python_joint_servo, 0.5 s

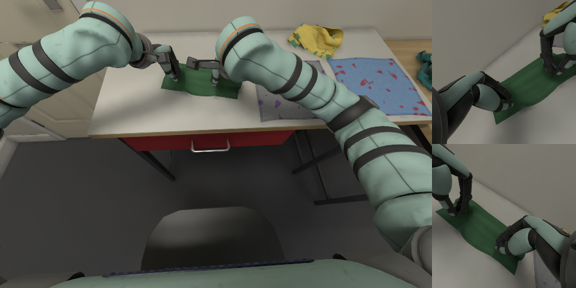R joints 72 33 -43 116 79 -127 130, 535 -24 907, 7 25 -97, 99 -17 2, 0, tips 13 33 104, 18 45 105, 3 45 105. L joints 75 56 -48 114 81 -85 91, 558 84 908, -2 -26 -96, -98 17 -2, 3, tips 13 -31 105, 18 -47 106, 3 -46 106. Torso joints 156. Base. Head -3 52. Camera 190 -4 1243, 41 -4 -91, -6 -100 1
right.servo_j([1.258, 0.584, -0.754, 2.018, 1.373, -2.212, 2.271])
right.gripper.move(0.000)
right.move_thumb(0.013, 0.033, 0.104)
right.move_index(0.018, 0.045, 0.105)
right.move_middle(0.003, 0.045, 0.105)
left.servo_j([1.301, 0.969, -0.846, 1.986, 1.407, -1.490, 1.591])
left.gripper.move(0.003)
left.move_thumb(0.013, -0.031, 0.105)
left.move_index(0.018, -0.047, 0.106)
left.move_middle(0.003, -0.046, 0.106)
torso.move(0.156)
base.move(0.000, 0.000, 0.000)
head.move(-0.058, 0.902)

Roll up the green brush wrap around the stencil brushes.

right.servo_j([1.186, 0.576, -0.788, 2.022, 1.259, -2.144, 2.236])
right.move_thumb(0.014, 0.048, 0.099)
right.move_index(0.017, 0.034, 0.101)
right.move_middle(0.004, 0.039, 0.103)
left.servo_j([1.236, 0.947, -0.868, 1.985, 1.319, -1.448, 1.583])
left.gripper.move(0.000)
left.move_thumb(0.014, -0.048, 0.099)
left.move_index(0.017, -0.036, 0.102)
left.move_middle(0.003, -0.040, 0.104)
